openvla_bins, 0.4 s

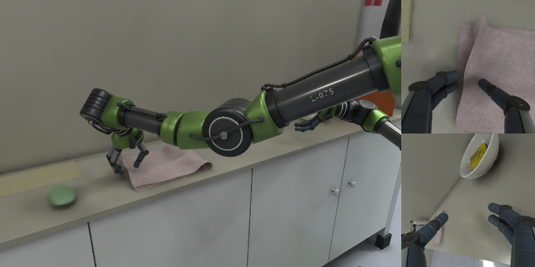R 359 -55 1148, -83 28 49, 55 61 58, 70, tips 0 -44 145, 12 43 147, -12 43 147. L -219 98 910, -14 79 60, 85 -22 48, 34, tips 0 26 145, 12 -25 147, -12 -25 147. Camera 436, -1 -94 -35

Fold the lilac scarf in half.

128 128 128 128 128 128 141 128 128 128 128 128 128 128 128 128 127 114 123 123 128 128 69 128 128 128 128 128 128 128 128 128
